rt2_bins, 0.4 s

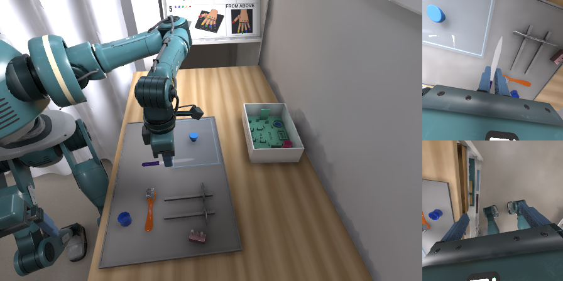R 413 54 92, 0 0 -100, 0 -100 0, 110. L 340 389 92, 0 0 -100, 95 -32 0, 11. Base. Camera 737 307 565, -62 33 -72, 46 89 1

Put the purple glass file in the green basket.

0 128 128 128 128 128 128 0 127 157 128 132 125 160 254 128 128 128
